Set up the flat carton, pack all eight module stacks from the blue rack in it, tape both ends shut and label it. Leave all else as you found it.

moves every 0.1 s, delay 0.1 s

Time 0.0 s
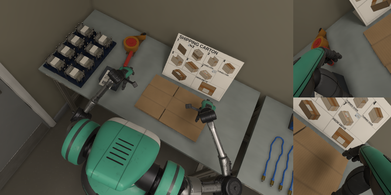C565 R597790363500600500544500590096t515488623i521606624m504606625r487607622l472604602e611767263 L493794411500600500456500410096t515512623i521394624m504394625r487393622l472396602e430802355

hold
Lt507496501i500497499m500499500
Lt537473501i501491496m500491499r500496499
Lt558443487i503475486m500478495r499487495l497496497
Lt551418467i505470479m500461483r497472485l494491493
Lt511412453i505470475m500464479r496469480l490484486
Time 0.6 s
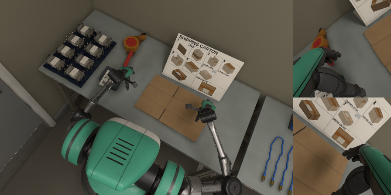C565 R597790363500600500544500590096t515488623i521606624m504606625r487607622l472604602e612767263 L493794411500600500456500410089t551489624i522385620m504384624r487388620l471395602e430802355

Lt486438463i503484485l491484485
Lt480468481i501492491m500491491r498489489l493487487
Ll497495494
Lt492495499i500497497l499497496
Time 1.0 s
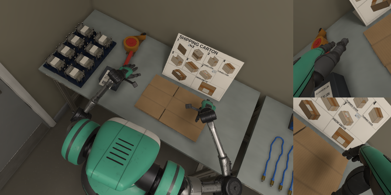C565 R597790363500600500544500590096t515488623i521606624m504606625r487607622l472604602e611767263 L493794411500600500456500410033t563402577i526359600m504348604r483358600l462380589e430802355

R501500499500502501500 L500501500500502500500r499499499
R504501498500506503500 L500503499500504500500
R507502496500511505500 L499506498500507500500t499499499i500499499
R508503495500514507500 L499507497500510500500i500499499
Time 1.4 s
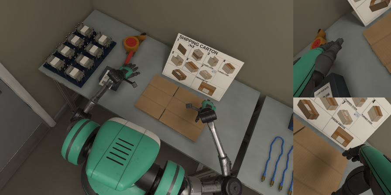C565 R598790363498600500547501588096t515488623i521606624m504606625r487607622l472604602e611767263 L493794411500600500453500412030t556397576i526358599m504347602r482355597l461377585e429802354

R509503495500516508500 L499508498500511500500
R509503496500516508500 L499508499500511500500i500499498
R509503495499516508500 L499508499500511500500
R509504495499516508500 L499507499500511500500
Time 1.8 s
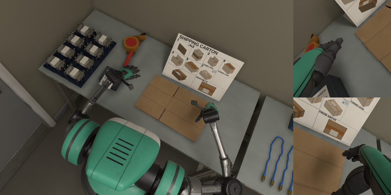C565 R601791361487599502565507576096t515488623i521606624m504606625r487607622l472604602e611767262 L493797411500600500441500419030t556396575i526357598m504347602r482355598l461377585e426802352

R509504495500516508500 L499507499500511500500i500500499
R508504495500516507500 L499507500500511499500i500500499
R508504495500516507500 L499507500500511499500
R507505496500516508500 L498508499500511500500i500499499
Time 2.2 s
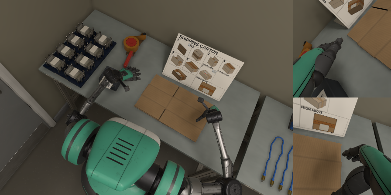C565 R603793360478597505578514561096t515488623i521606624m504606625r487607622l472604602e611767261 L492800410500600500430500429028t556396575i526360601m504347602r482355598l461377585e423803351

R507505497500516508500 L498508499500511500500i501496495
R506504497499516508500 L499507499500511500500
R506504496499516508500 L499507500500511500500
R505504496500516508500 L499508500500511500500
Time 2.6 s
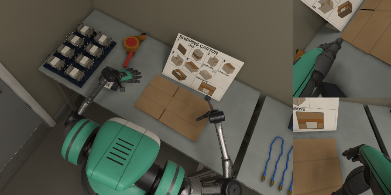C565 R606795358468594512588525539096t515488623i521606624m504606625r487607622l472604602e611768261 L492804410500600500418500443028t556396575i526360601m504347602r482355598l461377585e421802350

R505505497500516508500 L500507500500511500500i500497496
R504505497500516508500 L500507500500511500500
R503505498500515508500 L500507501500512500500
R502505498499515507500 L499507501500511500500
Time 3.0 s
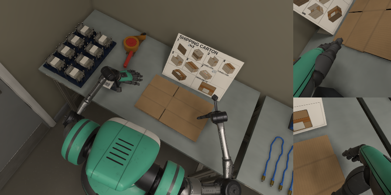C565 R608797357461590520591536518096t515488623i521606624m504606625r487607622l472604602e611769261 L492807410500600500410500457028t556396575i526360601m504347602r482355598l461377585e420802350

R502507499498515508500 L499508501500512501500
R502509500497514510500 L500511502502513503500
R504511501496513512500 L501514504503514505500
R505512502496513512500e496510510 L501515506503514506500
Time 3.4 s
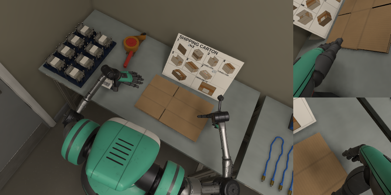C565 R609799357456586527589546500096t515488623i521606624m504606625r487607622l472604602e610771262 L491810410499600501404499471028t556396575i526360601m504347602r482355598l461377585e419801351

R505513503496513512500 L501515509503514506500
R505513504496512512500 L501513511503514506500
R505513505495512511500 L502512512503514506500
R505514506495513511500 L502512513504514505500
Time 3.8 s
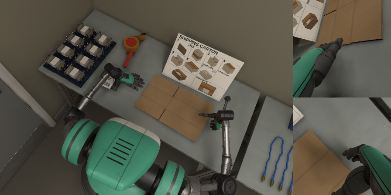C565 R611805358446578532576561479096t515488623i521606624m504606625r487607622l472604602e609774266 L492817414490599507401490493028t556396575i526360601m504347602r482355598l461377585e421798356

R504513506496511510500 L502511513503513504500
R503511505497509508500 L502508511502510504500
R502507503499505505500 L502505506502506502500
R501503501 L501502502
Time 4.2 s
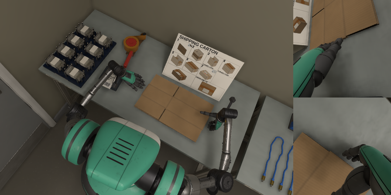C565 R612810361440571536562570464096t515488623i521606624m504606625r487607622l472604602e607777271 L492821420485598513402483511028t556396575i526360601m504347602r482355598l461377585e424795360

L499500500500500500500
hold
hold
L501500499
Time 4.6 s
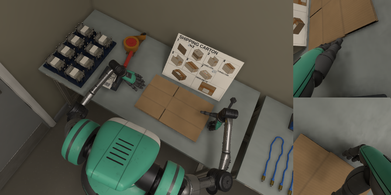C565 R612811361439570537560571464096t515488623i521606624m504606625r487607622l472604602e607777271 L492822420485598514402483513028t556396575i526360601m504347602r482355598l461377585e425795360

R499501500 L501501499
R498502501 L502503498
R497503501499501500500 L502504498
R496504501 L503504497
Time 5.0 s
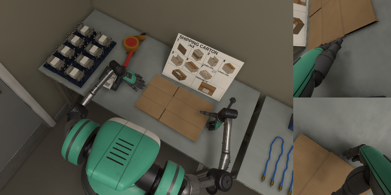C565 R612811361440570537560571464096t515488623i521606624m504606625r487607622l472604602e607777271 L493823420485598514402483512028t556396575i526360601m504347602r482355598l461377585e425795360

R496504501 L502504497
R497503501 L502503498
R498502501 L501502498
hold
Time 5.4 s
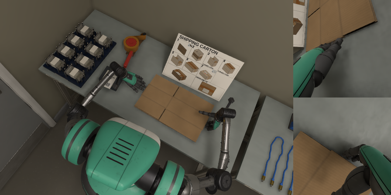C565 R611813362440571537560571462096t515488623i521606624m504606625r487607622l472604602e606778272 L494824419484598514402483512028t556396575i526360601m504347602r482355598l461377585e425796360

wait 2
R499500500 L500500500
R498501501
R497501502
R496500502
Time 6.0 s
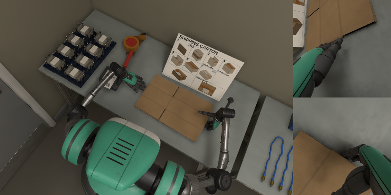C565 R610813362440571537560570462096t515488623i521606624m504605625r487607622l472604602e606778272 L494825419485598514402483512028t556396575i526360601m504347602r482355598l461377585e425796359

R496500502 L501500500
R496500502m500501500
hold
R498501501 Lm501499499
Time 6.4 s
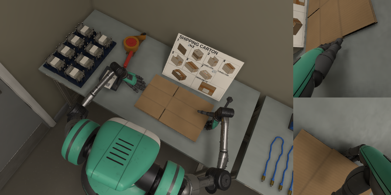C565 R609813363440571537560570462096t515488623i521606624m504607625r487607622l472604602e606778273 L494825419485598514402483512028t556396575i526360601m504347603r482355598l461377585e425796359

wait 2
R498499501m500499501 Lm502498498
R498496501
R498493501i500498501
R498490501501500500500m500497501 Lm502498497
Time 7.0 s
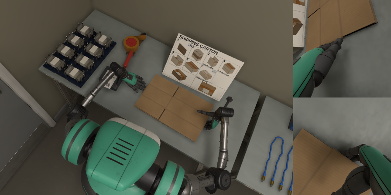C565 R609813363440571537560570462096t515488623i521607624m504609625r487607622l472604602e606778273 L494825419485598514402483512028t556396575i526360601m504347603r482355598l461377585e425796359

R498489501m500496501
R498489502i500497501
R498490502m500495501e503493501
R497491502i500497501 Lm502497496
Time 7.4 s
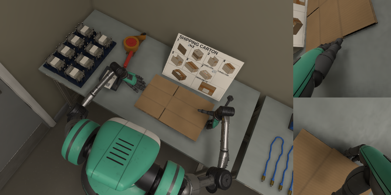C565 R608809363441572537561570462096t515488623i521607624m504609625r487607622l472604602e606777273 L494825419485598514402483512028t556396575i526360601m504348603r482355598l461377585e425796359

R497490502i500496501e504491500
R496490502m500495500 Lm502497496
R496490503m500494501e503491501 Lm502496496
R496490503
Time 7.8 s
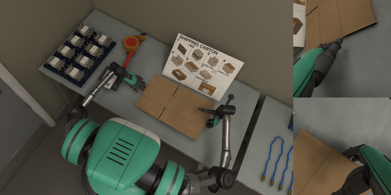C565 R608805363441572537561570462096t515488623i521606624m504608625r487607622l472604602e608774274 L494825419485598514402483512028t556396575i526360601m504348603r482355598l461377585e425796359

R496491503
R496495502i500496502m499494501
R497497502i500495502m499493501 Lm503495494
hold
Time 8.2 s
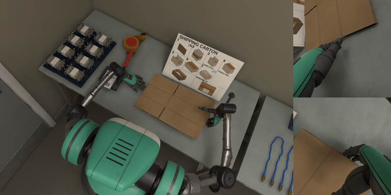C565 R607802364441572537561569462096t515488623i521607623m504608625r487607622l472604602e608772274 L494825419485598514402483512028t556396575i526360601m504348604r482355598l461377585e425796359

Rm500492501
Lm503495493
hold
R496498503i500495501 Lm504494492
R495496503m501493502 Lm504495493
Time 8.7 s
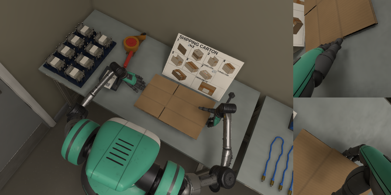C565 R607802364441572537561569462096t515488623i521606624m503607625r487607622l472604602e608772274 L494825419485598514402483512028t556396575i526360601m504348603r482355598l461377585e425796359

R495494504i500494501e502496502 Li501497495m504495494
R494493504i500493502 Li501496495
R494493504i499492503m500491502e502493502 L502500498500502501500i501496494m504495495
R493493505i499490503
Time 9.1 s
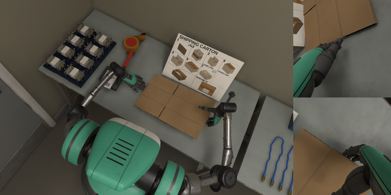C565 R607800364441572537561569462096t515488623i521606623m504608625r487607622l472604602e609770275 L494825419485598514402483511028t556396575i526359601m504348603r482355598l461377585e425796359

R492493505i499488503 Li500500499m505494493
R492494505i500488503m500491502 Lm505492490
R491493506i500487503e502495503 Lm506491489
R490493506i500487503m500491502 Li500499499
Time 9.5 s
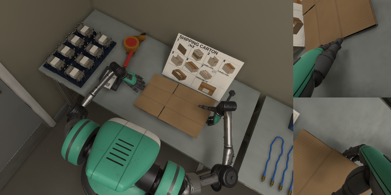C565 R606797364442573537562569461096t515488623i521605624m504607625r487607622l472604602e609768276 L494824419485598514402483511027t556396575i526359600m503350605r482355598l461377585e425796359

R490495506i500486503e502494502 Li500496495m507490488
R490497506m500490502 Lm507492489
L503502498i501496495m507489486
R492500505i500485504 Li501497496m508489485
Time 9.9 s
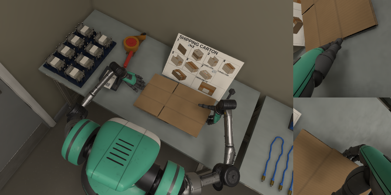C565 R605794365442573536562568461096t515488623i521605624m504608625r487607622l472604602e610765276 L493824419485598514402483511027t556396575i526359600m503350606r482355598l461377585e425796359

Lm508489484
Li501498496
Ri500491501 Li500498496m508490485
R496500503502499504500i500492501m501496500 Li500498496
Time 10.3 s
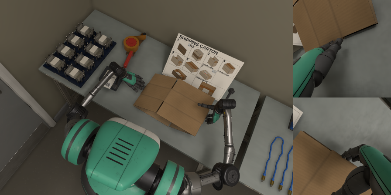C565 R604794366442573536562569461096t515488623i521599626m504602626r487607622l472604602e610765277 L493825419484598514402483511029t556396575i527357598m504348604r482355598l461377585e425796359

R496497503503499505500i500493501m501497500 Li500498496m508490484
R496495503504500506500m501498500 Li500498495m508490484
R496493503505500507500m500499500 Lm508490483
R496493503505500508500i499492502m500499500 Li501499495m508490483
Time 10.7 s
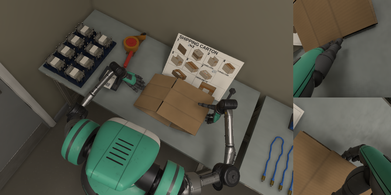C565 R604792366439570538559572463096t515488623i521599626m504602626r487607622l472604602e610765276 L493825419484598514402483511029t556396575i526356597m504348604r482355598l461377585e425796359

R496493502504499508500m499500500 Li501498495m508490483
R495493503504499507500m500501500 Li501499499m508490483
R495493503504499507500 Li500498499m508490482
R494493503505500508500m500501500 Li500502505m507491483
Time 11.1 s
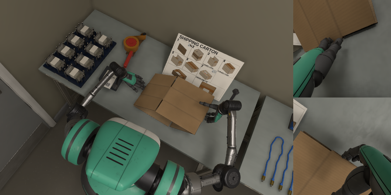C565 R604789366435564541554577466096t515488623i520599626m504603626r487607622l472604602e611765275 L493825419484598514402482511030t556396575i527355592m504347603r482355598l461377585e425796359

R494493504505500508500m500501500 Li500502505m507492484
R493492504505499507500 Li500503505m507493486
R492491505504499507500i500493501m500501500 Lm507489482
R491491505504499507500i501493501 Li500503503m506491488
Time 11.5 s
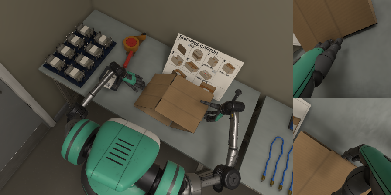C565 R602785367430556544547583471096t515488623i520599626m504605626r487607622l472604602e611765274 L493825419484598514402483511030t556396575i526355595m505348600r482355598l461377585e425796359

R490491506504500507500m500501500 Li500503504
R489491506i501494502 Li501503504m505491489
R491490506 Li501500501m503495495
R493491504i500498501 Li500499499m502498500
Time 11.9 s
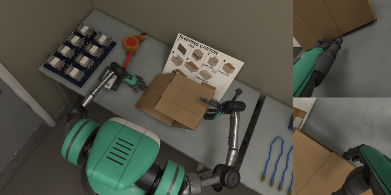C565 R599781369426549546541587474096t515488623i521594627m504606626r487607622l472604602e611765275 L494825419484598514402483512032t556396575i527358598m510341590r482355598l461377585e425796359

R494493504i500502499 Li500499498m502500502
R496496502500499501500i500505498 Lm501502504
Ri500507498 Li500500499m500503504
Ri500510497 Li500501500m500503505
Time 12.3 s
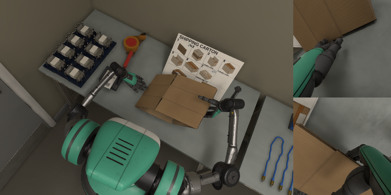C565 R596778371425548546541588475096t515488623i521593628m504606626r487607622l472604602e610765277 L494825419485598514402483513033t556396575i527359600m510339590r482355598l461377585e425796359

R500500500i500511496 Li500497496m499504506
Ri500512496 Lm498504506
Ri500511496 Lm498505507
R499500500499500498500i500510496 Lm497504506
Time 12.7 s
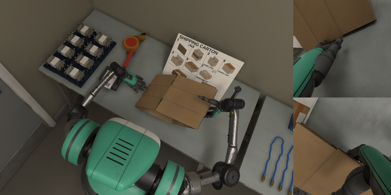C565 R596778371425547546540588475096t515488623i521599626m504606626r487607622l472604602e610765277 L494825419485598514402483513031t556396575i526360602m509341594r482355598l461377585e425796359

R498500499497500495500 Li500501500m496505506
R497500498496500493500i500506497 L501501499i500497496m496503504
R496500499495500491500e502489504 Lm498504504
R496500499494500490500e503485504 Lm500501501
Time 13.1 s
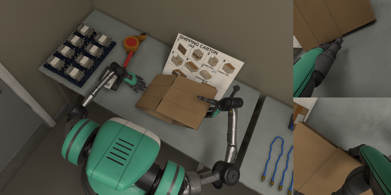C565 R596778370427552545544586473096t515488623i521606624m504606626r487607622l472604602e610764278 L494825419485598514402483513028t556396575i526361602m505346601r482355598l461377585e425796359

R497500500494501490500e502484505 Li501496495
R496501500494500491500e501485506 Li500501500m501501501
R495502501494500491500e500485507 L501500499m501501502
R495503502494500491500e500486509
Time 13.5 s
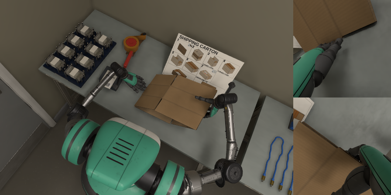C565 R595779370435565540555576466096t515488623i521607624m504606626r487607622l472604602e611758280 L494825419484598514402482513029t556396575i526359600m504347602r482355598l461377585e425796359

R494503503495500491500i500503499e499487510 Li501495494
R493505504494500490500e498488511 Li501494492m501499499
R492506505494500490500i501502499e497486513 Li502494492
R491507506494500491500i501499500e496487514 Li501496495m502499499
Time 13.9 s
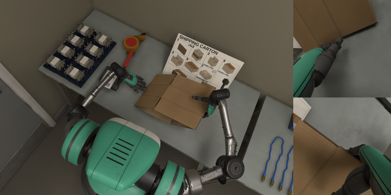C565 R593781371446577534565564459096t515488623i521610623m504606626r487607622l472604602e611752284 L495825418485598514402483513028t556396575i526360601m504348604r482355598l461377585e425796359

R491506506495500491500i501498501e495487514 Li501496495m502499499
R491506506495500492500i500498501 Li501497494m502499499
R491506505496500494500i500497501e495492513 L501500499i501496494m502498498
R490507506497500496500 Li501496493
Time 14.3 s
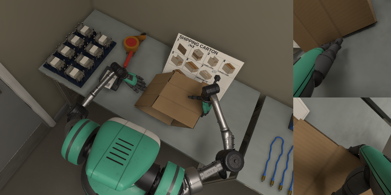C565 R590784373456586527573551455096t515488623i522610623m504606626r487607622l472605602e609747290 L494825418484598514402483513029t556396575i527359600m504347603r482355598l461377585e425796359

R489506506498500496500i500497501e495494510 Li501496493m502500499
R491505505i499498501 Li501496493m502502501
R493503504499500498500i499498501l500499501e497494506 Li501496492m502501500
Li501495491m501499498
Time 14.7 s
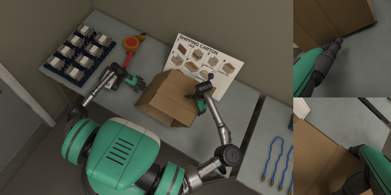C565 R587786375461589524576546453096t515488623i521607624m504606626r487607622l472605602e607745294 L494825419484598514402483513029t556396575i527358600m505347602r482355598l461377585e425796359

R498500501i500497500 Li501495490m501500499
Rl500501500 Li501494491m502499499
Ri500498500 Li501496494m501498498
Ri500496502 Li501498498
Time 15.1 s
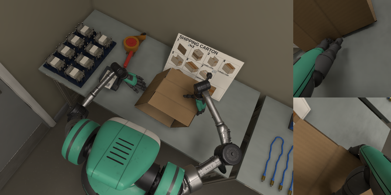C565 R586787375462589524576545453096t515487623i521604624m504606626r487607622l472604602e607744295 L495825418484598514402482513031t556396575i527355592m505346600r482355598l461377585e425797359

Rt500501500i500499501 Lm500501501
R497499502i500501500 Li502499500m500501501
R493497505t500502501i500502500e496492505 Li502499500m499501502
R490494507i500502500e494486508 Li502499500
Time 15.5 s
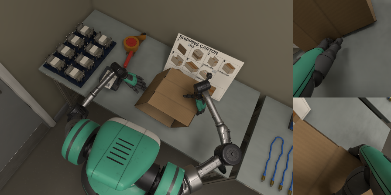C565 R586787375462589524576545453096t515487623i521603625m504606626r487607622l472603603e607744295 L494825418484598514402482513031t556396575i526354592m505346600r482355598l461377585e425797359

R487492509t500503501e493484510 Li502499500e502501499
R486494508e493486511 Li502499500
R485494509 Li502500500
R485494509 Li503499499
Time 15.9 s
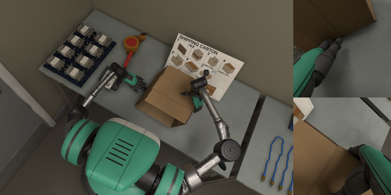C565 R580785378462589524576545453096t515488623i521606624m504606626r487607622l472604603e604738299 L495825418485598514402483513031t556396575i526354594m504346601r482355598l461377585e426797359

R485496509499500499500l499502499 Li502500500
R485496509e489491514
R485497509499500499500e489487512 Li502501501
R485498509499500498500
